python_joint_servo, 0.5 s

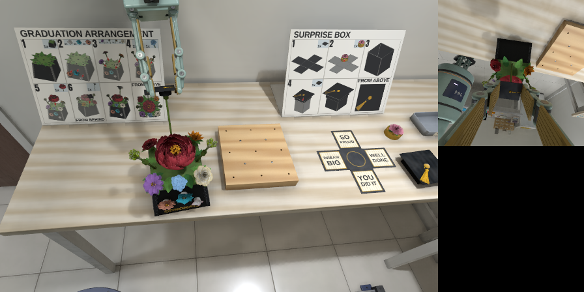R joints -22 48 98 -22 76 163, 642 116 274, -42 -57 -70, 80 -60 1, 50. Torso joints 244. Base. Camera 340 -270 671, 50 35 -80, 63 -77 6
arm.servo_j([-0.389, 0.835, 1.704, -0.388, 1.331, 2.848])
arm.gripper.move(0.050)
torso.move(0.244)
base.move(0.000, 0.000, 0.000)

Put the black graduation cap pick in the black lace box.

arm.servo_j([-0.382, 0.854, 1.736, -0.399, 1.280, 2.864])
arm.gripper.move(0.034)
